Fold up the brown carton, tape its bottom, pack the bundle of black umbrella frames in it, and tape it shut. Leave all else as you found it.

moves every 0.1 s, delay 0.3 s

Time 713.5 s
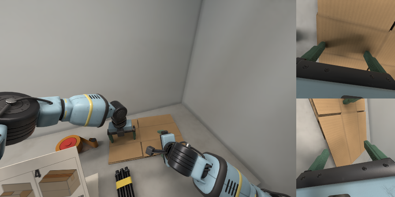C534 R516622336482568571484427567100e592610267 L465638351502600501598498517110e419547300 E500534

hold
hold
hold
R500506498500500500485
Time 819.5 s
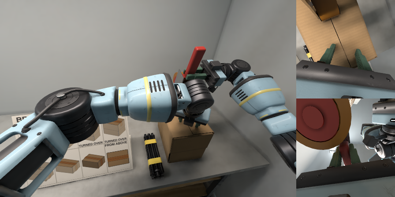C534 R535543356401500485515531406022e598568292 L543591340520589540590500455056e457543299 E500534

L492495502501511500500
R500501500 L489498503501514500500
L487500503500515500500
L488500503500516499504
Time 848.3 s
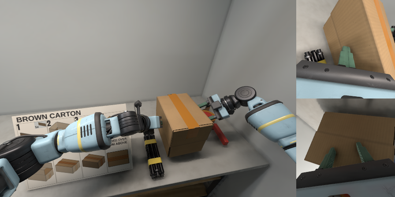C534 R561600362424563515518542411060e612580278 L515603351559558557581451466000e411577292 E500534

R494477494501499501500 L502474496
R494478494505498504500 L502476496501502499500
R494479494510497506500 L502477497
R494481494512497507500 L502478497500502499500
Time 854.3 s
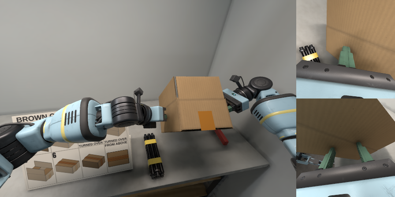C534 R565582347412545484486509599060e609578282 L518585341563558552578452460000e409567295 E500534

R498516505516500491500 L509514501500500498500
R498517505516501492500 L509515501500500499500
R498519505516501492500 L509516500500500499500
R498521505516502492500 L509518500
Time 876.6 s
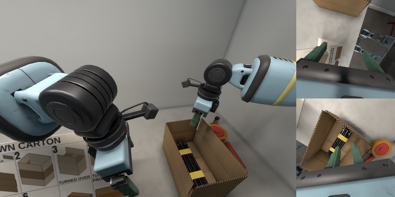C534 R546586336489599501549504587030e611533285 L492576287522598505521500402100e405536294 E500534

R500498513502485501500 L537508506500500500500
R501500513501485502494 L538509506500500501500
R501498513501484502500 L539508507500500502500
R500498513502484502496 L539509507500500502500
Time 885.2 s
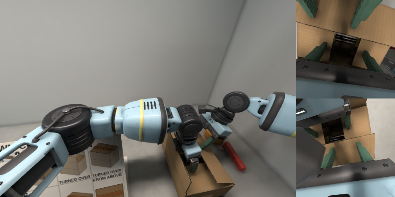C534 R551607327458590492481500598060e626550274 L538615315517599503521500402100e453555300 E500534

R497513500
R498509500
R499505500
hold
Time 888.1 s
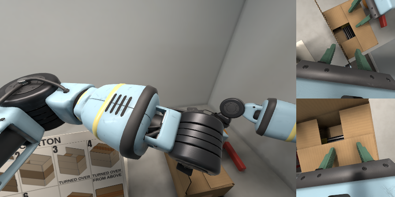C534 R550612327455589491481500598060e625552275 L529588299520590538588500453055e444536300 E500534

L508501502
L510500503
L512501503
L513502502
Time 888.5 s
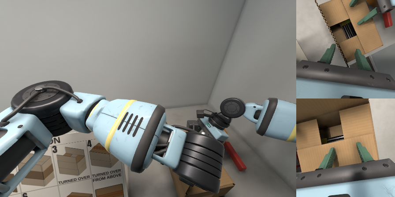C534 R550612327455589491481500598060e625552274 L531597298519590539589500455055e448540300 E500534

L513504503
L513505503
L512506504
L512506504
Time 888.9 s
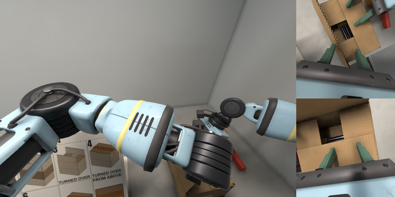C534 R550612327455589491481500598060e625552274 L536598299519590539590500455056e452540300 E500534

L512507503
L512508503
L511509503e508503498
L510509502
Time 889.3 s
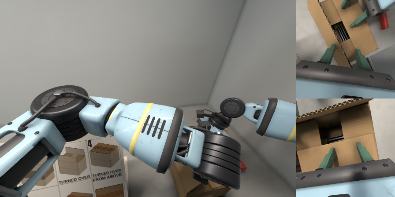C534 R550612327455589492481500598060e625552275 L541600300519590539589501455056e456542299 E500534

L509510502
L508510502
L507509502
L507510501
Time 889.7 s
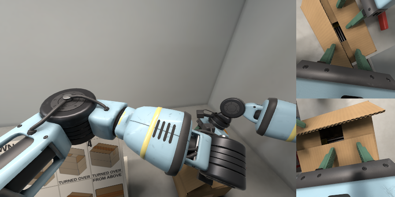C534 R550612327455589492481500598060e625552275 L545603301519590539590501456056e460544298 E500534

L506511501
L505511501
L504511501
L504512501
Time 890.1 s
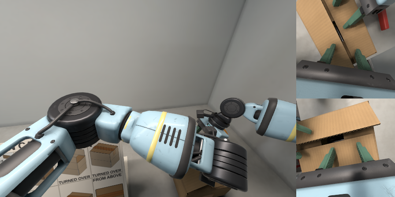C534 R550612327455589492481500598060e625552275 L547607302519590539589501455056e463546298 E500534

L503510501
L502508501
hold
hold
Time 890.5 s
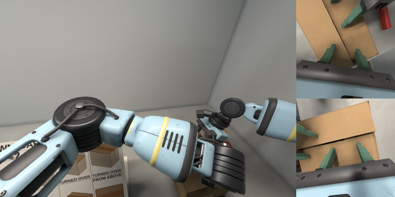C534 R550612327455589492481500598060e625552275 L548611302519590539589501455056e464549297 E500534

hold
R504491507499505499500 L502504501
R509481514498511497500 L502505501
R512481516497514497500 L501505501
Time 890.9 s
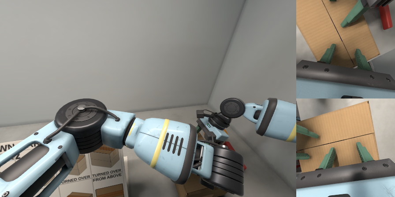C534 R550612327455589492481500598060e625552275 L548612302519590539589501455056e464549297 E500534

R513490514497515497500
R514496512497516496500
R513500509497516496500
R513501509497516496500e501493499
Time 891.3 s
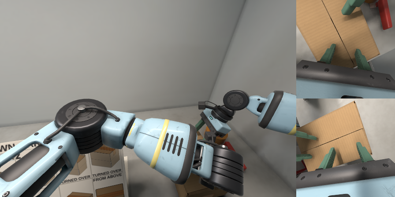C534 R554606332458590496498504600060e626550275 L549612302519590539589500455055e464550297 E500534

R514500509497516496500
R514500509496515496500
R514501509496515496500
R513501509497516496500
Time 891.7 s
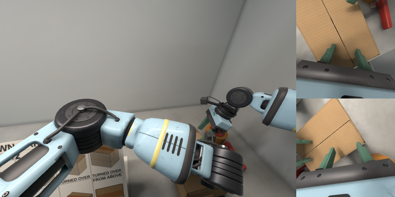C534 R559605336463593501523508597060e626547274 L549612302520590539589500455055e464550297 E500534

R514501509497516496500
R514501508497516496500
R513501507497516496500
R514501508497515496500
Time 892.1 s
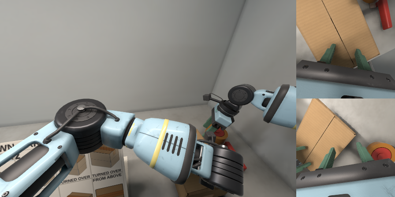C534 R565605340469595505546511588060e626546274 L549612302520590539589500455055e464550297 E500534

R515501508497515496500e498494502
R515501507497516496500 Le501499499
R516502506497516496500
R518504505497516496500
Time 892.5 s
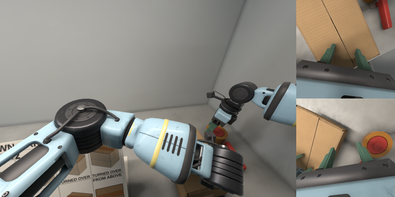C534 R571605343477597507566511574060e626545275 L549612302520590539589500455055e464550297 E500534

R519507503496516496500
R521507502497516497500
R522509500497515497500
R523510498497515496500
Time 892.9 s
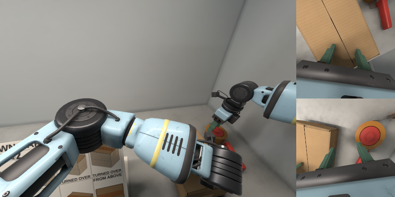C534 R578607345484599507583510555060e625543275 L549613302520590539589500455055e464549297 E500534

R522510498497516496500
R522510499497516496500
R522510499496515496500
R521511499497514496500
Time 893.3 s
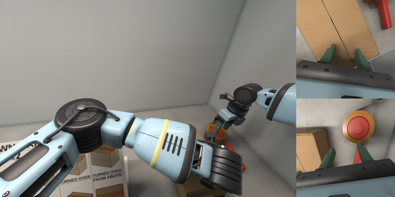C534 R588611345491599505594507533060e626544274 L549613302520590539589500455055e464549297 E500534

R519513497497513497500
R515519493498510498500e502503498
R510524491499506498503
R506526490500503499500
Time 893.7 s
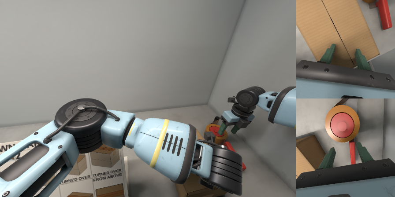C534 R597615344498600502599502510060e627545273 L549613302520590539589500455055e464549297 E500534

R503528489500501500493
R502525492
R501520495 L501505501
R501511498
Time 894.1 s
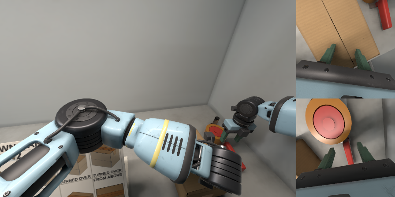C534 R601626340500600500600500502063e628548272 L549613302520590539589500455055e464550298 E500534

hold
hold
R500501500
R500502500500500500497
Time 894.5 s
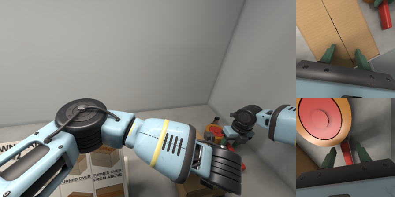C534 R601633338500600500600500502055e629552271 L549613302520590539589500455055e464550298 E500534

R501505501500500500507
R501509501
R501511501
R501510500
R501506500
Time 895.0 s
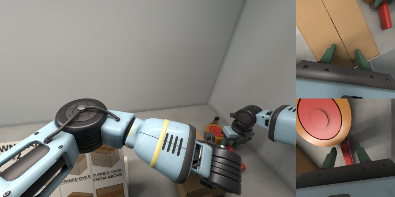C534 R601633338500600500600500502052e629552271 L549613302520590539589500455055e464550298 E500534

R501502501500500500503
hold
R500501500499500500460
R500501500499500500460
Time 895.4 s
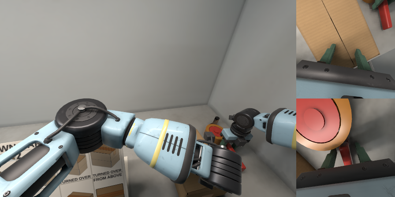C534 R602637338500600500600500502052e628554272 L549613302520590539589500455055e464550298 E500534

R500501500500500500460
R500500501500500500460
R501500501
hold
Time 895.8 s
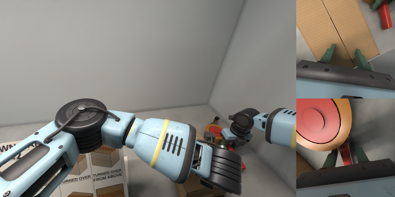C534 R602638338500600500600500502040e628554272 L549613302520590539589500455055e464550298 E500534

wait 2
R500500500500500500500
R500499501
R500489503e500492501
R498479505500500501500
R494473507500501504500
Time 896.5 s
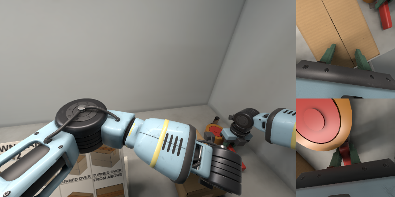C534 R602638338500600500600500502022e628554272 L549613302520590539589500455055e464550298 E500534

R491471507499502506500
R486470507499503509500
R483470507498504512500
R481471507497504514500
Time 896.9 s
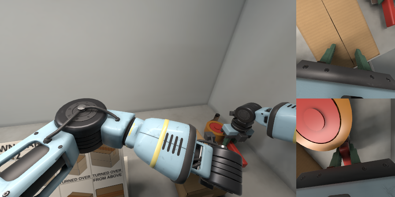C534 R600630339498600498600502501022e628550272 L549613302520590539589500455055e464549297 E500534

R479472507497505515500
R479472507497505515500e497495504
R479473507496505515500
R479474508496506515500
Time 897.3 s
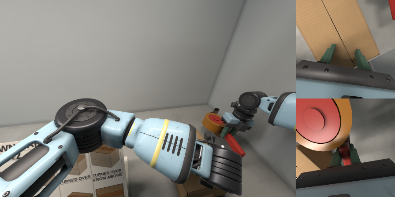C534 R593617342481598494598519495022e627548273 L549613302520590539589500455055e464549297 E500534

R479477507495507514500
R480480507494507513500
R480482507493507513500
R481484508493507513500
